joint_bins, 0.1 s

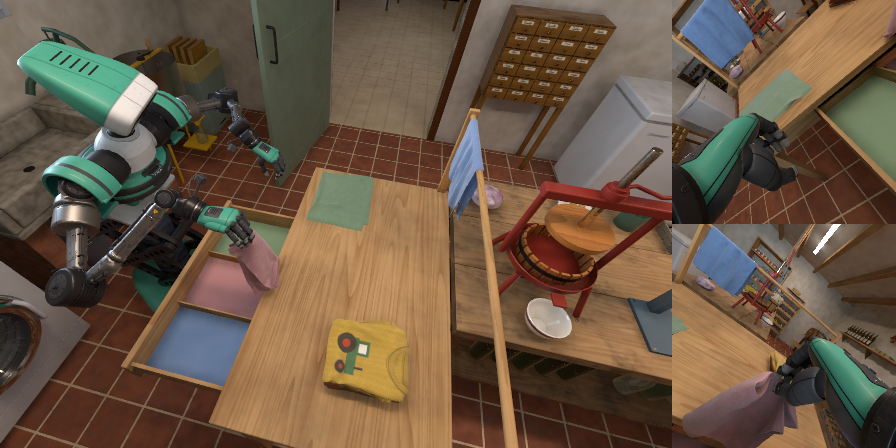R joints 70 60 -35 124 36 -75 49, 598 -227 1033, 50 0 -87, 87 0 50, 0, tips 16 36 125, 22 50 126, 4 50 127, -12 47 122, -28 49 109. L joints 69 69 -51 134 52 -78 55, 495 197 883, 7 -1 -100, -99 9 -7, 31, tips 15 -24 125, 21 -69 126, 4 -70 125, -13 -70 122, -27 -72 109. Torso joints 156. Base. Camera 924 -701 1732, -11 64 -76, 97 22 5

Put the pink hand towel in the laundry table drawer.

128 128 128 128 128 128 128 1 128 128 128 128 128 128 128 128 128 128 128 128 128 128 128 128 128 128 128 128 128 128 83 128 128 128 128 128 128 128 128 128 128 128 128 128 128 128 128 128 128 128
